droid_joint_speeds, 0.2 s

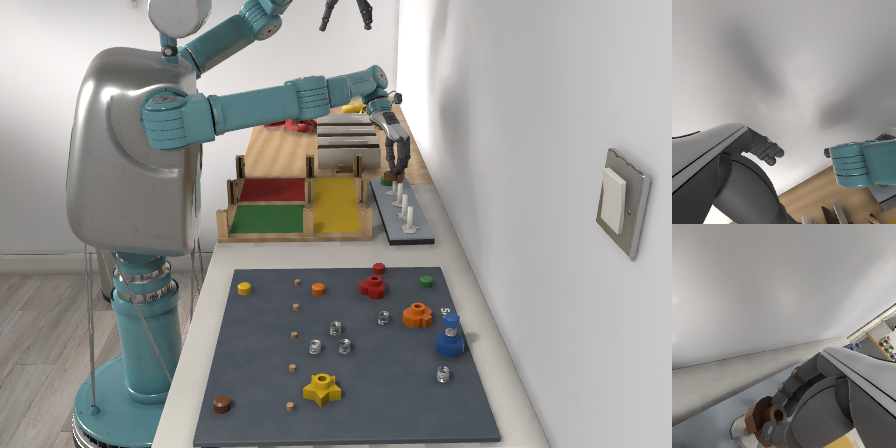R joints 109 -6 -101 44 70 -108 122, 646 -95 92, 0 -3 -100, 22 -97 3, 16, tips 15 31 124, 21 63 125, 4 62 125. L joints 127 12 -55 73 66 -115 51, 562 81 413, 0 0 -100, -100 0 0, 96, tips 15 12 123, 21 -106 124, 4 -106 125. Torso joints 184. Base. Camera 103 -1614 652, 23 88 -41, 97 -25 0

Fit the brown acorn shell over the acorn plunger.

[-0.03, -0.02, -0.01, -0.03, -0.01, 0.02, 0.00, 0.99, 0.000, 0.000, 0.000, 0.000, 0.000, 0.000, 0.000, 0.000, 0.000, 0.00, 0.00, 0.00, 0.00, 0.00, 0.00, 0.00, 0.00, 0.000, 0.000, 0.000, 0.000, 0.000, 0.000, 0.000, 0.000, 0.000, 0.000, 0.000, 0.000, 0.00]
